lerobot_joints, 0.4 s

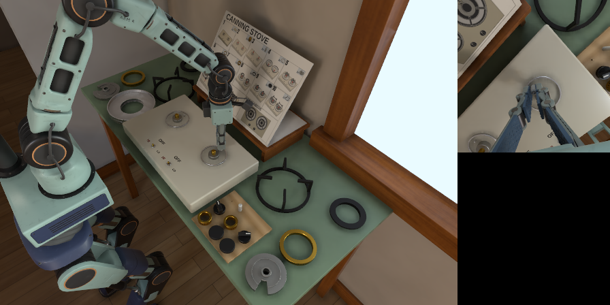R joints 9 27 -7 109 5 44 11, 475 -118 108, 0 0 -100, -50 -87 0, 10. Torso joints 355. Base. Camera 28 -707 895, 42 51 -75, 78 -62 1
{"j1.pos": 9.1, "j2.pos": 26.8, "j3.pos": -7.0, "j4.pos": 109.4, "j5.pos": 4.5, "j6.pos": 43.9, "j7.pos": 11.5, "grip.pos": 7, "t1.pos": 355.4, "forward.pos": 0.0, "left.pos": 0.0, "turn_left.pos": 0.0}

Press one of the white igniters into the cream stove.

{"j1.pos": 9.1, "j2.pos": 28.0, "j3.pos": -6.9, "j4.pos": 109.8, "j5.pos": 4.7, "j6.pos": 42.3, "j7.pos": 11.3, "grip.pos": 0, "t1.pos": 355.4, "forward.pos": 0.0, "left.pos": 0.0, "turn_left.pos": 0.0}
